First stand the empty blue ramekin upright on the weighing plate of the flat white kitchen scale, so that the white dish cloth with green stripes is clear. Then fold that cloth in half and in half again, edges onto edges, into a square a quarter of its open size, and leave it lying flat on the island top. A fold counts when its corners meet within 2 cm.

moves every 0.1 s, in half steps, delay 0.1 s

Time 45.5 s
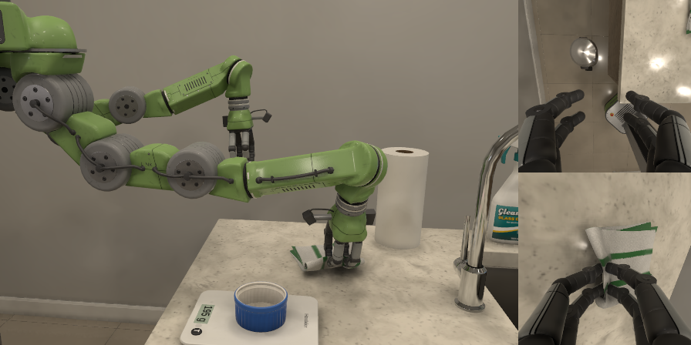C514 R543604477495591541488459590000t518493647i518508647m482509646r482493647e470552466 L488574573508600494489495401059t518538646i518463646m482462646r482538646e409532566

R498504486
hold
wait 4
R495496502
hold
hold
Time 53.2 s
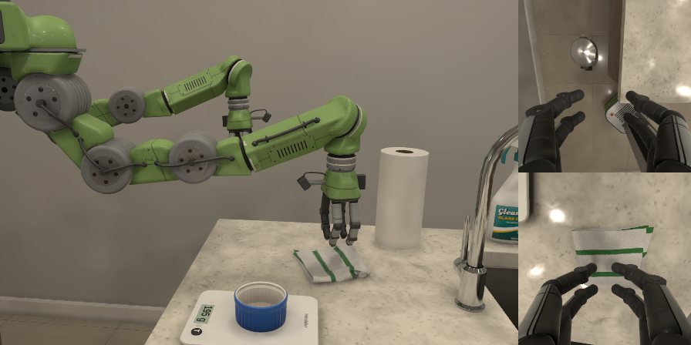C514 R543592482501600501482499598020t518482647i518518647m482518647r482482647e467549480 L488574573508600494489495401059t518538646i518463646m482462646r482538646e409532566

hold
hold
R498506514
R501514531
R505524551
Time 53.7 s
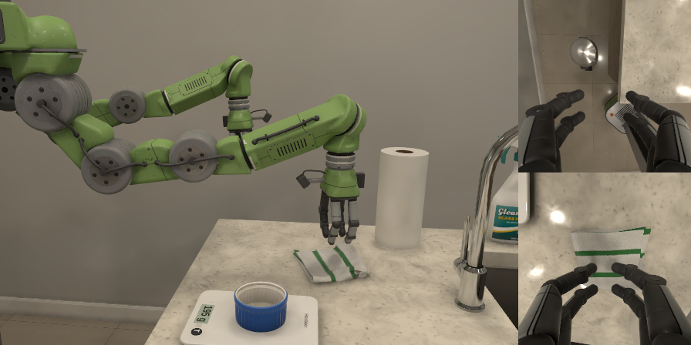C514 R543593483500600501482500598020t518482647i518518647m482518647r482482647e467548481 L488574573508600494489495401059t518538646i518463646m482462646r482538646e409532566

R511528558
R510530549
R514526533
R515522516
R516522508
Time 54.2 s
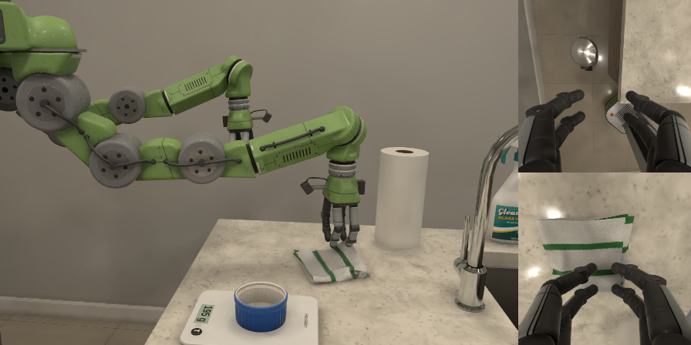C514 R546600495500600500482500598020t518482647i518518647m482518647r482482647e470551486 L488574574508600494489495401059t518538646i518463646m482462646r482538646e409532566

R514520502
R513518501
R506518501
R502516501
R497508501
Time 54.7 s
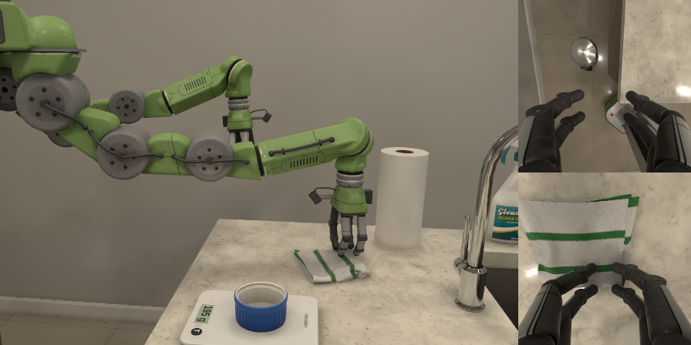C514 R550606496500600500482500598020t518482647i518518647m482518647r482482647e473550487 L488574573508600494489495401059t518538646i518463646m482462646r482538646e409532566

hold
hold
hold
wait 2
R496482500
R494464499t500497500i500503500m500503500r500498499
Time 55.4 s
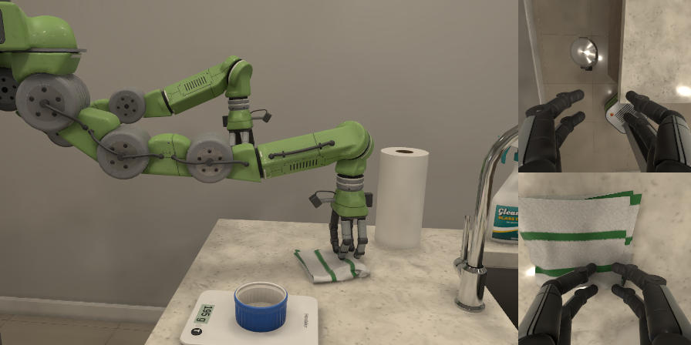C514 R551607496500600500482500598020t518482647i518518647m482518647r482482647e473550487 L488574573508600494489495401059t518538646i518463646m482462646r482538646e409532566

R488450501t500492500i500508500m500509500r500492499
R479446503t500487500i500514500m500514500r500487500
R462440507t500484500i500517500m500517500r500483500
R447436509t500487500i500514500m500513500r500486500
R440434510m500508500
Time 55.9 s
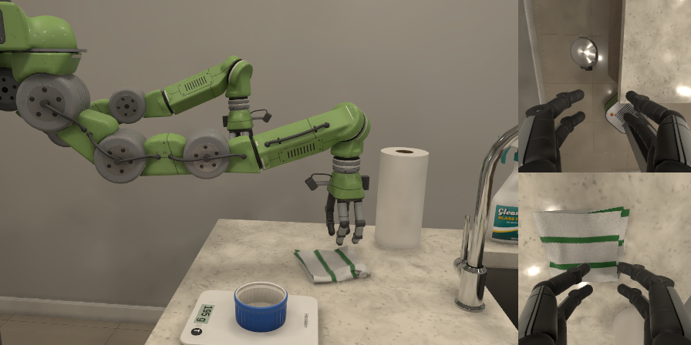C514 R547596497501600501482500598044t518470647i518530647m482530647r482471647e471548487 L488574573508600494489495401059t518538646i518463646m482462646r482538646e409532566

R443436509
R455450508
R469466505
R483484503
R493494501
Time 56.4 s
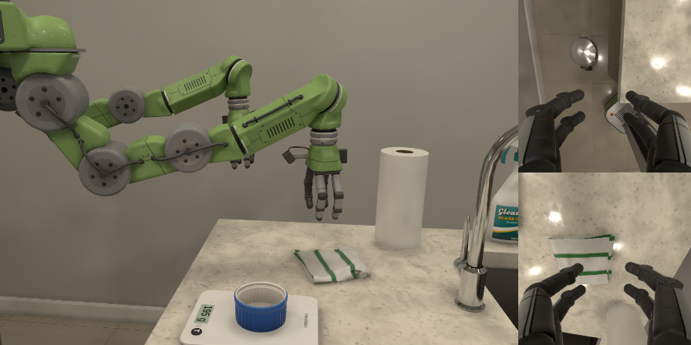C514 R536582499502600501482500598060t518462647i518538647m482537647r482462646e462545488 L488573573508600494489495401059t518538646i518463646m482462646r482538646e409532566

hold
hold
hold
hold
hold
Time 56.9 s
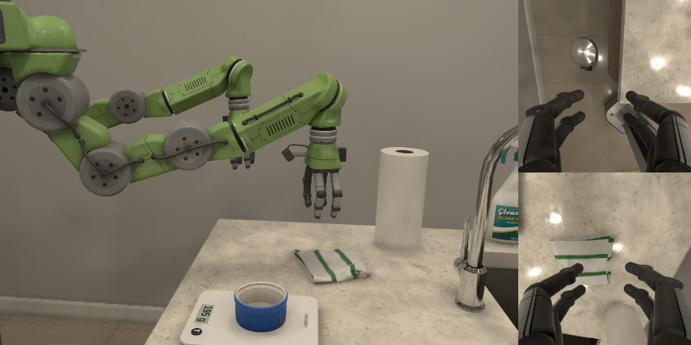C514 R535582499500600500482500598060t518462647i518538647m482537647r482462646e462544488 L488574573508600494489495401059t518538646i518463646m482462646r482538646e409532566

hold
R496498500
hold
hold
hold
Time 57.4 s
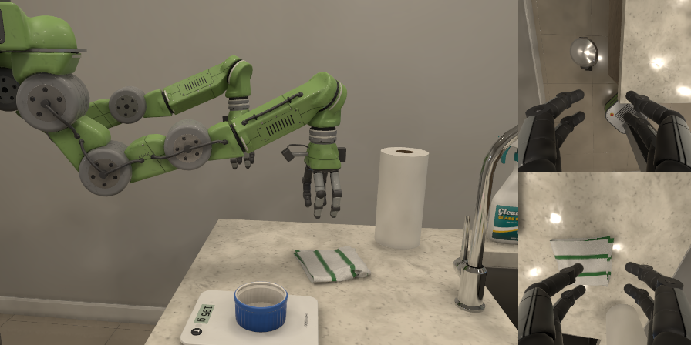C514 R535582499500600500482500598060t518462647i518538647m482537647r482462646e462544488 L488574573508600494489495401059t518538646i518463646m482462646r482538646e409532566

done
